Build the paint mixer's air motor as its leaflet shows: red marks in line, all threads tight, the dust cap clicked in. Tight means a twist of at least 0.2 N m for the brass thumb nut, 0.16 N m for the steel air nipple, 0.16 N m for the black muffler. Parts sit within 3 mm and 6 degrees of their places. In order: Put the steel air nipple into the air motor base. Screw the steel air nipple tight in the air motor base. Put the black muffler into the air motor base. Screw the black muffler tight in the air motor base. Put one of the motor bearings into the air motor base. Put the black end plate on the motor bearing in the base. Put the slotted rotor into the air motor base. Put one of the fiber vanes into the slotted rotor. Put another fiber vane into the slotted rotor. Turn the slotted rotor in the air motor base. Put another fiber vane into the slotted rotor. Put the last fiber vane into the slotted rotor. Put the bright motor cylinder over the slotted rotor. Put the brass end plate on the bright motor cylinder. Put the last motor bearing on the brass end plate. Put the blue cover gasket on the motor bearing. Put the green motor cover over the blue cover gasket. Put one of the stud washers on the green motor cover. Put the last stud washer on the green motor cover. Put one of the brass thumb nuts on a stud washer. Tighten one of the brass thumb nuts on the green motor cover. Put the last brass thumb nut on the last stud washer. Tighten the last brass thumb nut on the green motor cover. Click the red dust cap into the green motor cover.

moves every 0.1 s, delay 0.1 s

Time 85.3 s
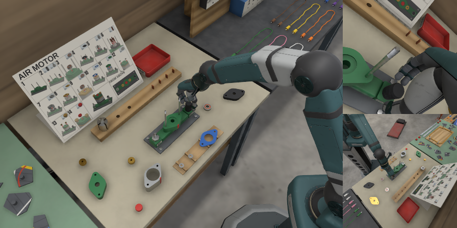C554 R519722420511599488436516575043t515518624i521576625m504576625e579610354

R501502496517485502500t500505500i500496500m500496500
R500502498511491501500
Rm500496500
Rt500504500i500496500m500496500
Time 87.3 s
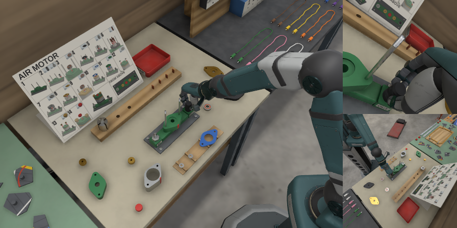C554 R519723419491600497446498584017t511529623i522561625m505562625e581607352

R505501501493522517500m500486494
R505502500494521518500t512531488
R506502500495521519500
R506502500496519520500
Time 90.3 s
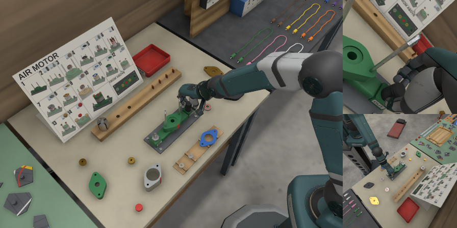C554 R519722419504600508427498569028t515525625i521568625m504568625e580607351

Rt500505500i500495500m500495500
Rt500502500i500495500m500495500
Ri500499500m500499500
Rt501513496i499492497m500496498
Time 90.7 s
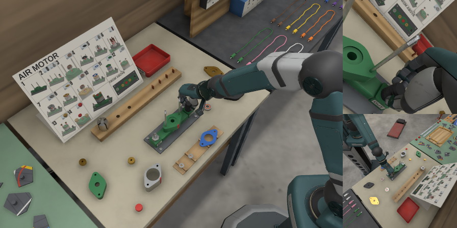C554 R519722419504600507428497569020t515528625i521564626m504563626e581607351

Rt503526490i499485494m500493496
R501500500499501500500t504534485i499479491m500489495
R501500501496508504500t504533486
R502499502492516509500i499479492
R502499503491521512500
R503500503491522514500
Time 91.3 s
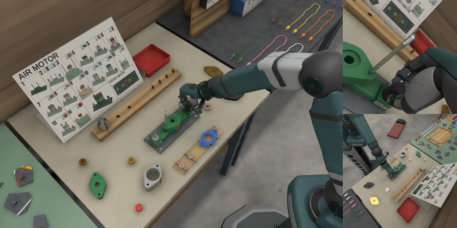C554 R519723419498600502435498576017t513531624i522562625m503563625e581607352

R504500502491523515500
R504500502492522516500
R504501502494521516500t511531487m501487495
R504501502495518515500
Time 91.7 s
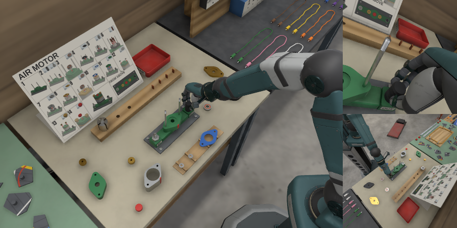C554 R519722419477597493462498593016t508532623i523561625m503564625e582607352

R503501502497511510500t515531487i497480491
R502501502499505504500
hold
Rt517531487
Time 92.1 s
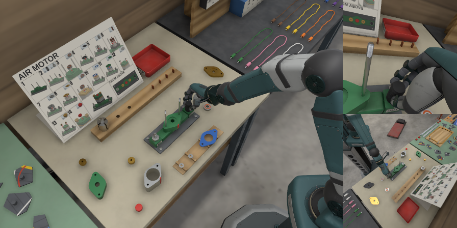C554 R519722419463593494478498598015t508532623i525561625m503564625e582607352

R501500502500501501500t514526490i495483493m501490496
Rt512522493i496487495m501489495
Rt508504501i496506502m502478480
Rt504477504i495530502m502478467
Rt506462501i497537500m503480458
Rt502467499i496532498m503485462
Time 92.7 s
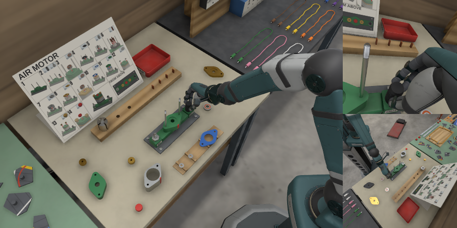C554 R520722420463593494479498598023t510526625i521569628m503557616e583607352

R499501498t503476497i496520496m501498481
Rt502488497m500499492
R501500501t502493498m500500495
Rm500501497
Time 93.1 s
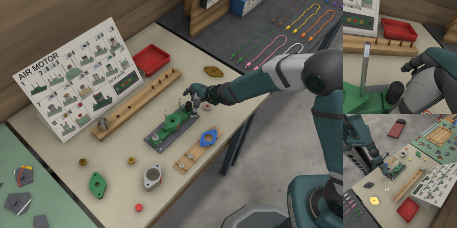C554 R519723420462592494479498598067t514491624i516604624m506543578e582607352

Rm500501498
hold
Rt500505501i500496501
R506498502501497496500t500509503i500495502m500500499
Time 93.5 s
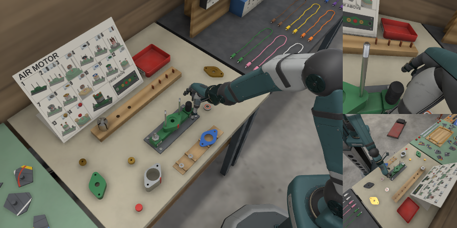C554 R520722420462592494479498598071t515488623i515604624m506543575e582607352

R513496506502493491500t500507502i500497501m500500499
R521499510504489486500t500507501i500491500m499500500
R527505511505486484500t500505500i500494500m500500501
R530509512506485484500t500510501i500491501m500500499
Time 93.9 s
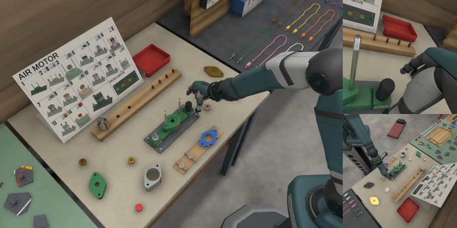C554 R525722422473596494470498596059t515496625i515597626m506543574e584606352

R529511511507486485500t500504499i500499499m501500500
R524511509506488489500t500508499i500492499
R517512507504492492500t500506499m500500501
R510513504502495495500t500510500i500490500
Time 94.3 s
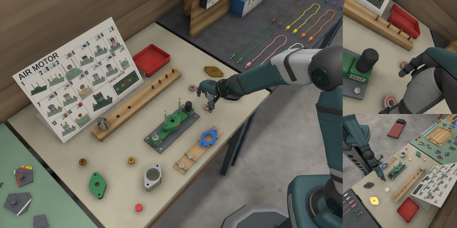C554 R537726426494600500452497588047t515504625i515589626m507543574e587607355

R504515502t500510500i500495500
R501511501t500503500i500495500
Rt500502500i500497500
Rt500499500i500499500
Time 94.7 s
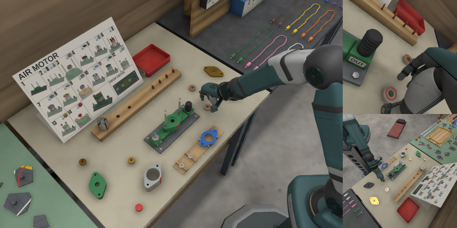C554 R539732427499600501448498585032t515514625i515579625m506544574e586609358

Rt501510499i501490499m500500498
Rt500502500i500499500m500500499
R500505500t500507499i500493499
R501511501t499498500i499504500m500500501
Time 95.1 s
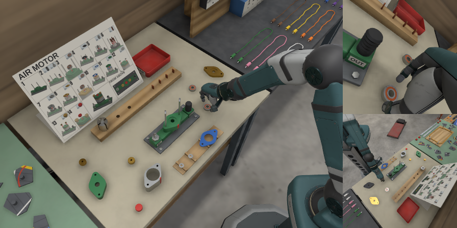C554 R539732427499600501448498586025t516519624i516573625m506544573e586609358

R500511501t500498500
hold
R500501500
Rt500503500i500497500
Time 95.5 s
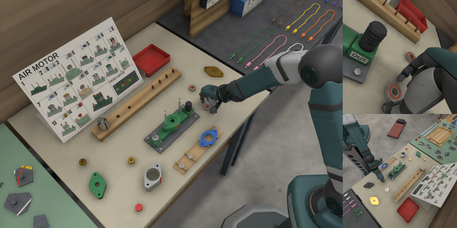C554 R539735428499600501448498586028t515517624i515577625m506544574e585611360

Rt500505500i500496500
Ri500496500
Rt500505500i500496500
Rt500504500i500496500
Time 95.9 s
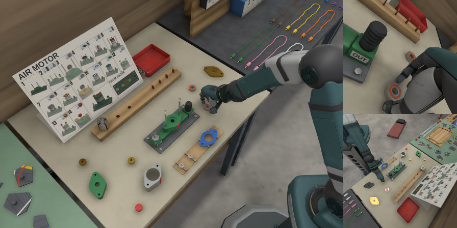C554 R539735427499600501448498586024t515519624i515574625m506544574e585611360

Rt500504500i500496500
Rt500505500i500496500
Rt500505500i500496500
R500501500t500505500i500496500
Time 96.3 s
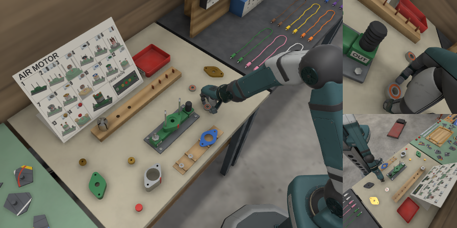C554 R539735427499600501448498586020t515521625i515569625m506544574e585611360

Rt500505500i500496500
Rt500506500i500496500
Rt500503499i500499499
Rt501508498i501495498m500500499
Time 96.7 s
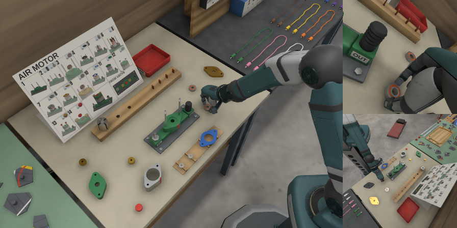C554 R539735427499600501448498586016t515524625i515566626m506544574e585611360

Rt501512497i501490497m500500497
Rt501513497i501489498
R500495501m500500497
R500489501m500500497
